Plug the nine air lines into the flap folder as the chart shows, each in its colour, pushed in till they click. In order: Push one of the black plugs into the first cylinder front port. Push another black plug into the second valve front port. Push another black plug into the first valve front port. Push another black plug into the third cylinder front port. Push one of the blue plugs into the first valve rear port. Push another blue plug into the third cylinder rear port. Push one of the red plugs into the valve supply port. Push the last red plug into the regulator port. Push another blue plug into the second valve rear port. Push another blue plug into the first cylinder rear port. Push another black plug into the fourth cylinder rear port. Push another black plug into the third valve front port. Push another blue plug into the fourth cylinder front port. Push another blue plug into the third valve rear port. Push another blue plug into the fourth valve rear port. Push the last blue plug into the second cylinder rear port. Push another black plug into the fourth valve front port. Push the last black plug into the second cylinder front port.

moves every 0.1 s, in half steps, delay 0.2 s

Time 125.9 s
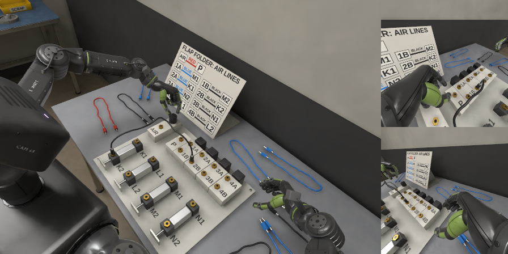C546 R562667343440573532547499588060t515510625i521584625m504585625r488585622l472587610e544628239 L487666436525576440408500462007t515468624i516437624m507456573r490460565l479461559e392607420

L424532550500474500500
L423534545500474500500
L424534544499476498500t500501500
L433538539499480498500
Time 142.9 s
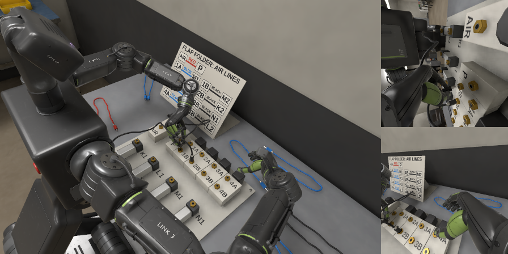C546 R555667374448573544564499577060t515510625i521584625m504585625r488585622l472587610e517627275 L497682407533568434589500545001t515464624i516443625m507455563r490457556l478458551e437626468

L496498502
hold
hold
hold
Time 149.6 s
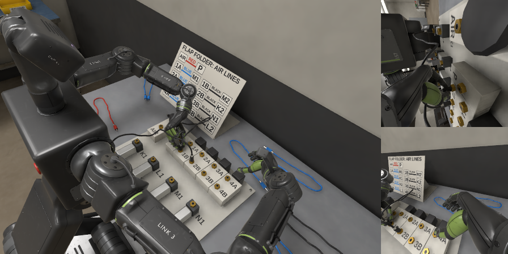C546 R555667374448573544564499577060t515510625i521584625m504585625r488585622l472587610e517628275 L497689408537562431589497545001t515465624i516443625m507455563r490457556l478458551e435631469

hold
L497496500t503470487i506531484
L497500500t502478492i504523490m500500502r500501502l500501501
Lt501495498i501505497m500501503r500501504l501502505
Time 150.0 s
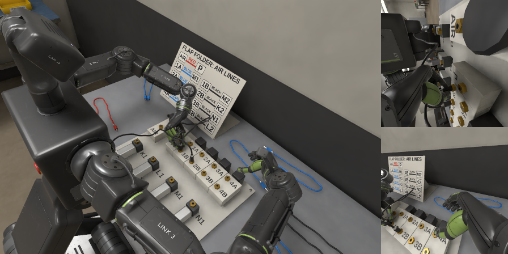C546 R555667374448573544564499577060t515510625i521584625m504585625r488585622l472587610e517628275 L497688408537562431589497545001t515465624i516443625m507455563r490457556l478458551e435631469

L495500504500500500500t500506500i499493499m499501509r501503507l501502507
L487492517t500508500i498491499m499500506r500502508l501502506
L479478534t500508500i498490500m500500503r500501505l500501504
L473456545i499495501m500500502r500499503
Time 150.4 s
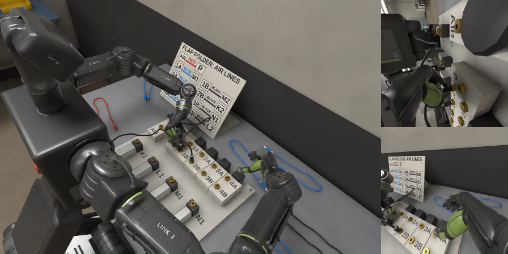C546 R555667374448573544564499577060t515510625i521584625m504585625r488585622l472587610e517628275 L497688409537562430589497545005t515468624i516440625m506456569r490460561l479460556e435631469

L471440548t500501501m500500503r500500501l500500501
L471432551t500499500i500501500m500500504r500500501
L472434547t500499500m500500504
L481458528m500501504
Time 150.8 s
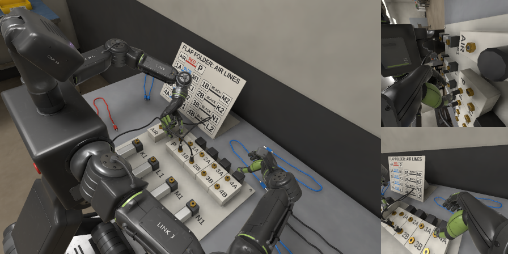C546 R555667374448573544564499577060t515510625i521584625m504585625r488585622l472587610e517628275 L492678418537562431589497545015t515474624i515432625m506456572r490460566l479461559e428626475

Lm500501501
Lm500500499
hold
L497498500
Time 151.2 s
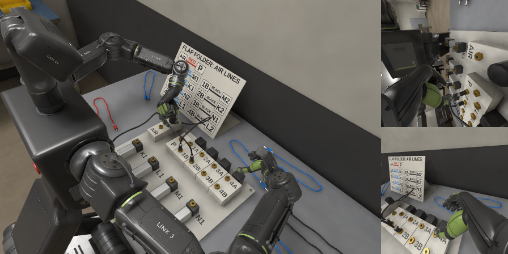C546 R555667374448573544564499577060t515510625i521584625m504585625r488585622l472587610e517628275 L489671423537562431589497545013t515473624i515433625m506457576r490460566l479461559e423621478

L495498506502500501500
L488500539510494507500
L480502575517490513500
L476502590522488517500e481472508
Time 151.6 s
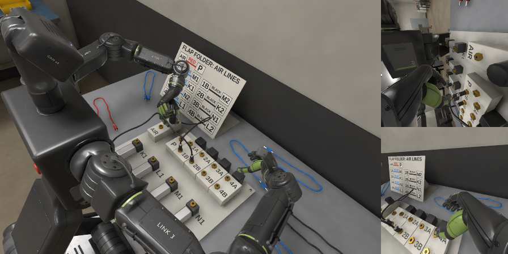C546 R555667374448573544564499577060t515510625i521584625m504585625r488585622l472587610e517628276 L488671425536563432589498545013t515473624i515433625m506456575r490460566l479461559e423621478

L475502589525488517500
L475502589525488517500
L476508587524488518500
L485526579524488518500
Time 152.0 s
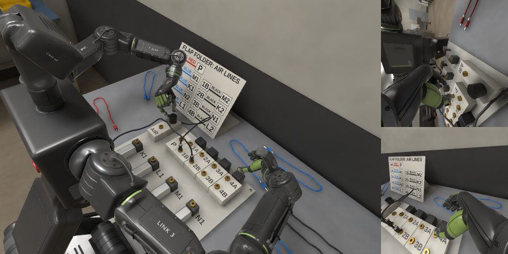C546 R555667374448573544564499577060t515510625i521584625m504585625r488585622l472587610e517626276 L484673445534578447585500553013t515473624i515433625m506456575r490460566l479461559e419616480

L491550571525488517500
L496562565525488517500
L498564559523488515500
L502558534516492509500
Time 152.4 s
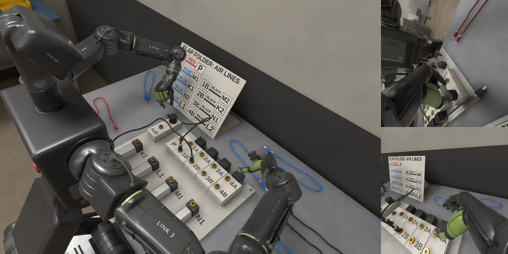C546 R555667374448573544564499577060t515510625i521584625m504585625r488585622l472587610e517627276 L481681463527590465579501561013t515473624i515433625m506456575r490460566l479461559e420616480

L504550508
L504548495
L502544494
L500526497500500500500
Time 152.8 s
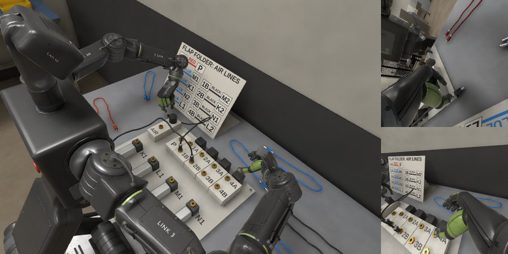C546 R555667374448573544564499577060t515510625i521584625m504585625r488585622l472587610e517627275 L482694469522594474576500565013t515473624i515433625m506456575r490460566l479461559e425622477

L498508499
hold
hold
hold
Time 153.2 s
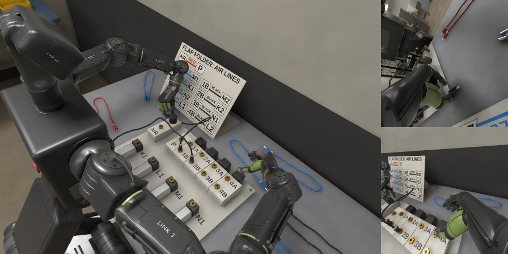C546 R555667374448573544564499577060t515510625i521584625m504585625r488585622l472587610e517627275 L482699468522594474576500565013t515473624i515433625m506456575r490460566l479461559e427626475

L502508501
L503520502
L502520501
L497512500
L497508500
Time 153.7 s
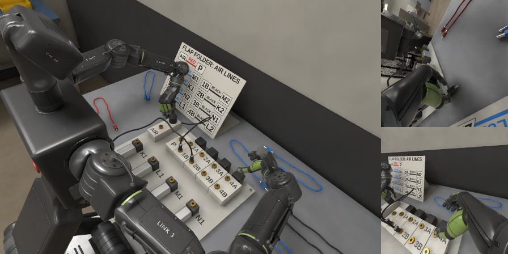C546 R555667374448573544564499577060t515510625i521584625m504585625r488585622l472587610e517627276 L483701468522594474576500565013t515473624i515433625m506456575r490460566l479461559e428628474

L497506500
hold
L497500500
Lt500496500i500503500
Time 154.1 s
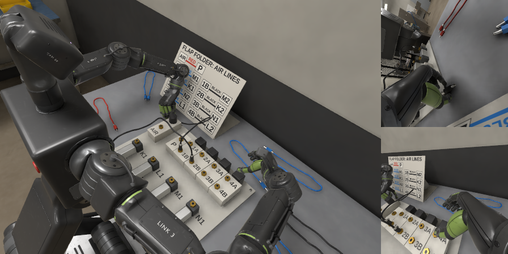C546 R555667374448573544564499577060t515510625i521584625m504585625r488585622l472587610e517627275 L483704469522594474576500565013t515473624i515433625m506456575r490460566l479461559e429629474

hold
Lt500496500i500504500
Lt500496500i500504500
Li500504500
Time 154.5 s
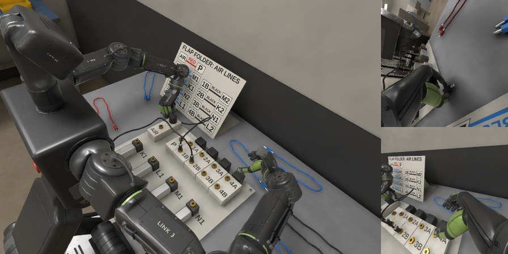C546 R555667374448573544564499577060t515510625i521584625m504585625r488585622l472587610e517627275 L483704469522594474576500565009t515470624i515436625m506456575r490460566l479461559e429630474

Lt499497500i500504500
Lt499496500i500504500
Lt500496500i501504500
Lt500498499i500502499
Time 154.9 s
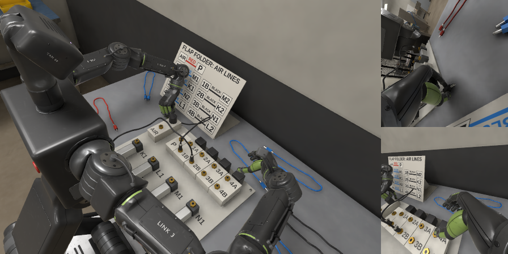C546 R555667374448573544564499577060t515510625i521584625m504585625r488585622l472587610e517627275 L483704469522594474576500565004t515467624i515440625m506456575r490460566l479461559e429630474

Lt501494498i501506498m500500498r500500498l500500499
Lt501490496i501510496m500500497r500500497l501500497
Lm500500497
Lt501489497i502511497m500500497r500500497
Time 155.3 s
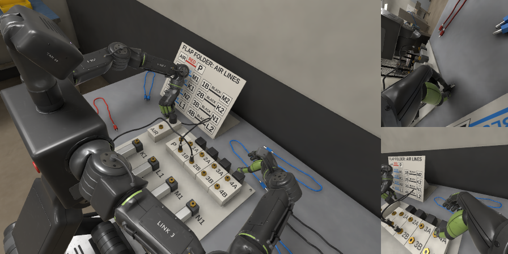C546 R555667374448573544564499577060t515510625i521584625m504585625r488585622l472587610e517627276 L483704469522594474576500565002t515465624i516441625m506456573r490460564l479461558e429630474

Lm500500497r500500497l500500498
Lm500500497l500500498
Lm500500497r500500497l500499498
hold
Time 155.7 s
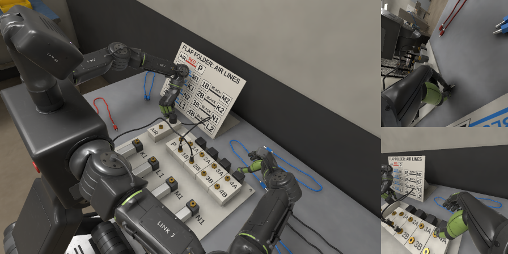C546 R555667374448573544564499577060t515510625i521584625m504585625r488585622l472587610e517627276 L483704469522594474576500565001t515465624i516441625m507456570r490460561l479461555e429630474

Lm500500497r500499497l500499498
hold
L494498501502500501500m500500497r500499498l500499498
L486496509511500508500e507484498
L475494519521502516500m500500497r500499499
L471494521525502519500
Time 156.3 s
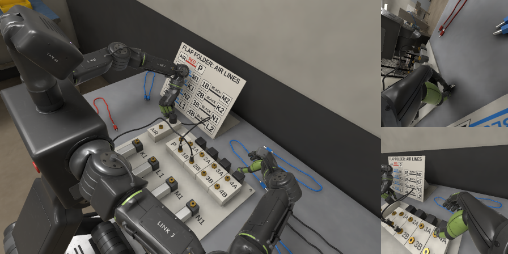C546 R555667374448573544564499577060t515510625i521584625m504585625r488585622l472587610e517627276 L482704469521595475576500565001t515465624i516441626m507456565r490459557l479459552e429630474

L469496521526502522500
L468498519526502522500t502490496m500499499r499499499l500499499
L467500517525502519500
L467500517525504519500
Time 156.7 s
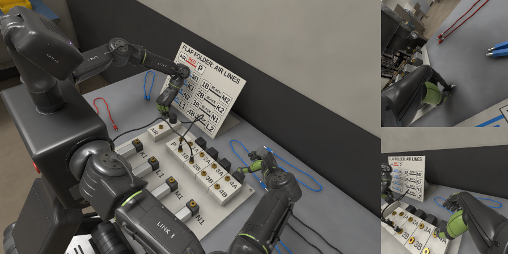C546 R555667374448573544564499577060t515510625i521584625m504585625r488585622l472587610e517627275 L476704474506600493577500564002t515465624i516441626m507456563r490458557l479459552e431625473

L467500517524504521500
L468500516526502522500e509504492
L469502514527502521500
L473502509525504519500
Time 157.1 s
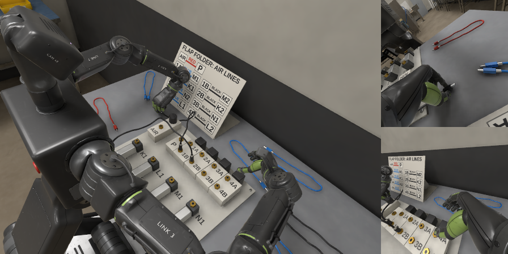C546 R555667374448573544564499577060t515510625i521584625m504585625r488585622l472587610e517627275 L469704479490599512579500562002t516465624i516441626m507455562r490458556l478458551e432622472

L478500506525504519500e515508487
L479502504527504521500e515520487
L479504504527504521500e510524487
L480502503527502518500
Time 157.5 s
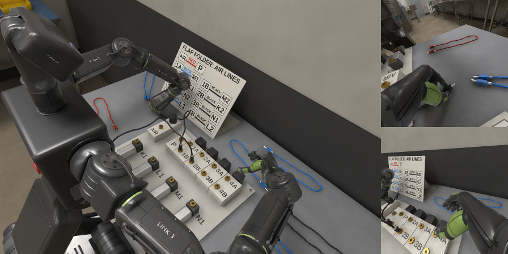C546 R555667374448573544564499577060t515510625i521584625m504585625r488585622l472587610e517627275 L463705482476592532580500560002t516465624i516441626m507455562r490458556l478458551e434623470

L479504504527502518500e517522485
L479502504525504519500
L480502503524504518500
L486500502517502511500t499492498r500499500
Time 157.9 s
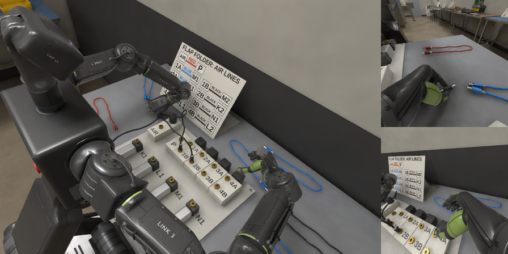C546 R555667374448573544564499577060t515510625i521584625m504585625r488585622l472587610e517627276 L459705483465579550581500558000t517463623i516444625m507455562r490458556l478458551e437627468

hold
hold
hold
hold
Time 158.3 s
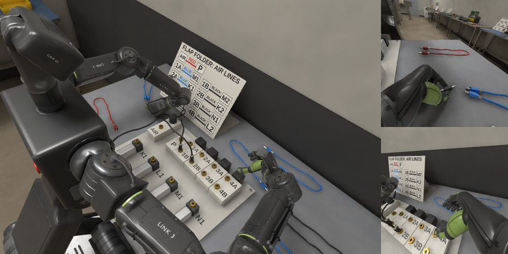C546 R555667374448573544564499577060t515510625i521584625m504585625r488585622l472587610e517627275 L457705484460571558582500557000t516463623i516444625m507455562r490457556l478458551e439629466

hold
L497500500
hold
hold
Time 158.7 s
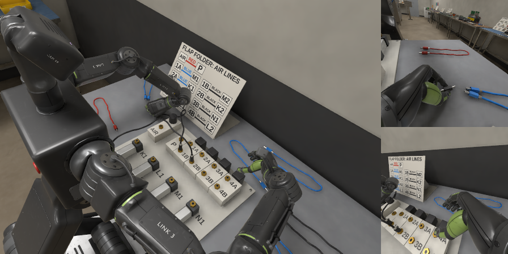C546 R555667374448573544564499577060t515510625i521584625m504585625r488585622l472587610e517627275 L457705484460572558582500557000t516463623i516444625m507455562r490457556l478458551e439629466

hold
hold
hold
hold
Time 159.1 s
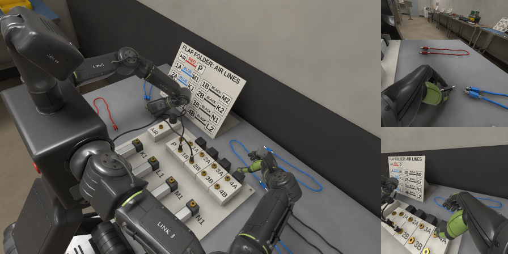C546 R555667374448573544564499577060t515510625i521584625m504585625r488585622l472587610e517627275 L457705484460572558582500557000t516463623i516444625m507455562r490457556l478458551e439629466

hold
hold
hold
hold
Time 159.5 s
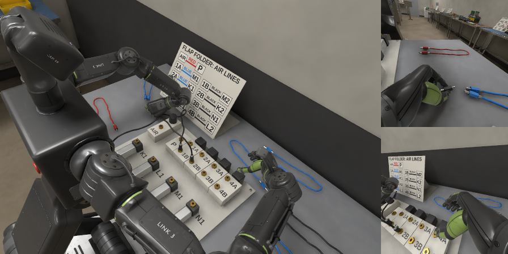C546 R555667374448573544564499577060t515510625i521584625m504585625r488585622l472587610e517627275 L457705484460572558582500557000t516463623i516444625m507455562r490457556l478458551e439629466

hold
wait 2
Lt501491498i501509497
L494496501t502483494i503517493m500500502l500501501
L496486502t503473488i505526486r500500501
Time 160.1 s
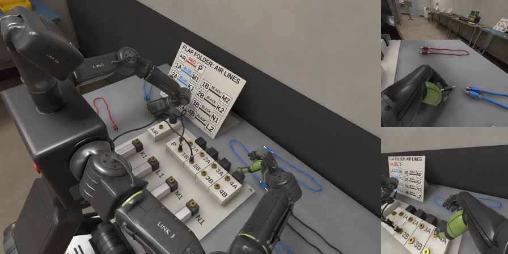C546 R555667374448573544564499577060t515510625i521584625m504585625r488585622l472587610e517627275 L457705484460572558582500557000t516463623i516444625m507455562r490457556l478458551e439629466

L497470500t503471487i505528485m500500501
L498448493496500499500t503470486r500500499l501500500
L500432487491500496500m500500499r500500499
L500424480489500492500
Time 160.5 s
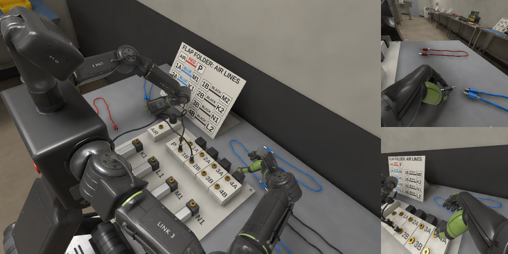C546 R555667374448573544564499577060t515510625i521584625m504585625r488585622l472587610e517627275 L457702484461572558582500557000t516463624i517445624m507455564r490457557l478459552e438627466

L501424473486500489500i505528485
L506424456480500487500
L509426442477498485500
L510426437475498483500
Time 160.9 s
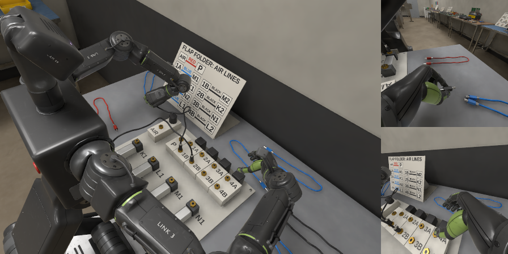C546 R555667374448573544564499577060t515510625i521584625m504585625r488585622l472587610e517627275 L458687479465578551583500556000t514462624i517445624m507455563r490457556l478459551e433615471

L509428436473500482500
L509430436473500482500e481448498
L508434433473498482500e484444491
L507450422475498483500
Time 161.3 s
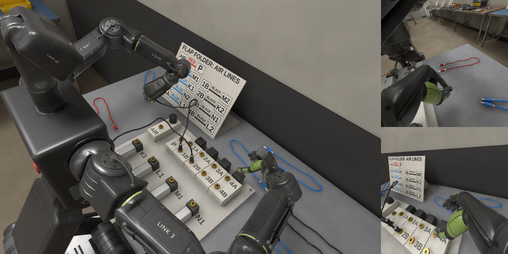C546 R555667374448573544564499577060t515510625i521584625m504585625r488585622l472587610e517627276 L461672465476590536582500557000t514462624i517445624m507455563r490457556l478459551e427604473

L506468414475500483500
L505474411475500483500
L505476408474500485500
L505478408474500485500
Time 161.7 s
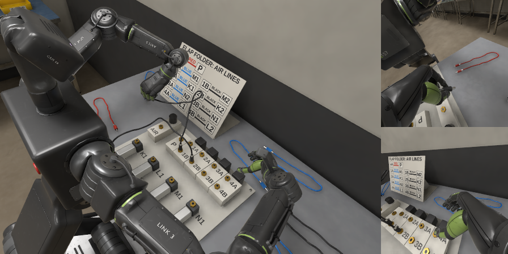C546 R555667373448573544564499577060t515510625i521584625m504585625r488585622l472587610e517628276 L463661448488598518582499557000t514463624i517445624m507455563r490457556l478459551e424596472

L505478408475500483500e504494495
L503478407475498483500e507502498
L503480407475500483500
L502488408475500483500
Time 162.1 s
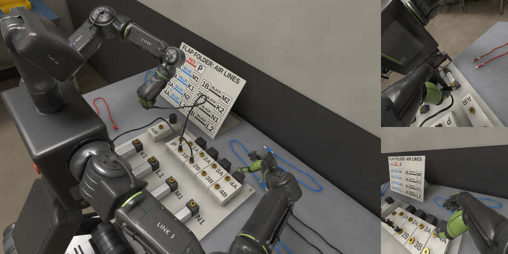C546 R555667374448573544564499577060t515510625i521584625m504585625r488585622l472587610e517628276 L465656427500600500582500557000t514463624i517445624m507455563r490457556l478459551e424594472

L502496408473500482500
L502506408473500482500
L500514407472500481500
L502518406472500481500
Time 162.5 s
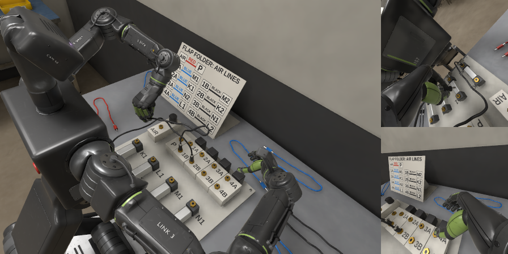C546 R555667374448573544564499577060t515510625i521584625m504585625r488585622l472587610e517627276 L467653406512598482582500557000t514463624i517445624m507455563r490457556l478459551e426596471

L502518406472500481500
L500518404472500481500
L499520406472498481500
L500534414475498483500
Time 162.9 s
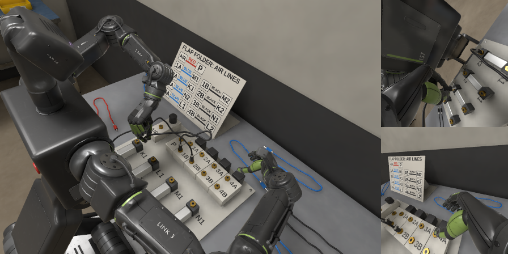C546 R555667374448573544564499577060t515510625i521584625m504585625r488585622l472587610e517627276 L468656385525590464583500556000t514463624i517445624m507455563r490457556l478459551e431602470

L503552424478500486500
L503564427483500487500
L501568433486500489500
L499560452490500493500
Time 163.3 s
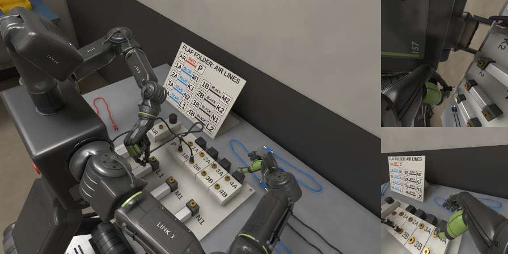C546 R555667374448573544564499577060t515510625i521584625m504585625r488585622l472587610e517627276 L469663366535579449582500557000t514463624i516445624m507455563r490457556l478459551e438612466

L499546474
L498536486497500498500
L496532492
L496526495
